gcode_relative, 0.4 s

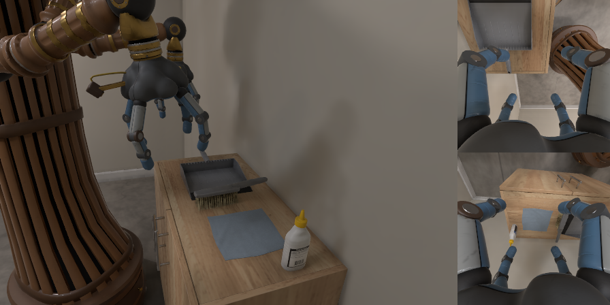R 722 -201 330, 13 17 -98, -8 98 16, 142, tips 0 -84 179, 77 0 179, 0 77 179, -77 0 179. L 453 206 281, 0 0 -100, 0 -100 0, 141, tips 0 84 179, 76 0 179, 0 -76 179, -76 0 179. Camera 1070 -666 552, -37 84 -39, 91 42 5

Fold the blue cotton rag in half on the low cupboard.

T1 G91 G1 X41.6 Y27.7 Z10.7 A4.3 B-3.4 C1.8 S112.0
T1 M100 (thumb) 0.0 11.5 0.0
T1 M100 (index) -14.0 0.0 0.0
T1 M100 (middle) 0.0 -14.0 0.0
T1 M100 (ring) 14.0 0.0 0.0
T2 G91 G1 X0.0 Y0.0 Z0.0 A0.0 B0.0 C0.0 S109.8
T2 M100 (thumb) 0.0 -11.3 0.0
T2 M100 (index) -13.9 0.0 0.0
T2 M100 (middle) 0.0 13.9 0.0
T2 M100 (ring) 13.9 0.0 0.0
